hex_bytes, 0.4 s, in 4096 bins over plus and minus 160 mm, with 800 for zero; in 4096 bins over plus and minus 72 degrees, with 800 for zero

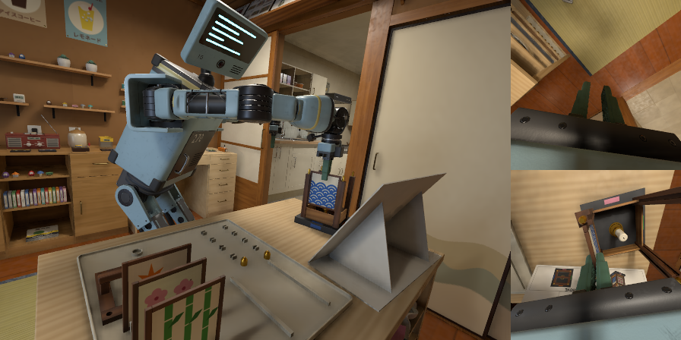R 267 163 812, 0 100 0, 60 0 80, 4. L 115 121 1408, 0 100 0, 17 0 99, 20. Base. Camera 360, 2 19 98, 100 -9 0

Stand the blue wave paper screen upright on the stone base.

7FE8028C7800800800FF9800800800800800800D1C800800800
